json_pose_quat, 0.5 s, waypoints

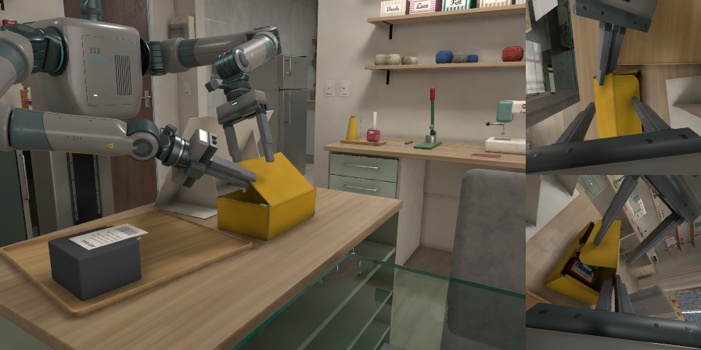R 712 -100 135, 50 77 -40, 66 -3 75, 6. L 684 -36 160, 36 -17 -92, -93 -2 -36, 86. Base. Camera 1233 -872 345, -52 83 -21, 85 53 0
{"right": {"position": [0.712, -0.100, 0.135], "rotation": [0.007, -0.466, -0.696, -0.547], "gripper": 0.006}, "left": {"position": [0.684, -0.036, 0.160], "rotation": [0.072, -0.687, 0.698, -0.189], "gripper": 0.086}, "base": [0.000, 0.000, 0.000]}

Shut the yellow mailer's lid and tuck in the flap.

{"right": {"position": [0.709, -0.098, 0.133], "rotation": [0.009, -0.460, -0.696, -0.551], "gripper": 0.007}, "left": {"position": [0.698, -0.036, 0.152], "rotation": [0.075, -0.686, 0.697, -0.194], "gripper": 0.085}}
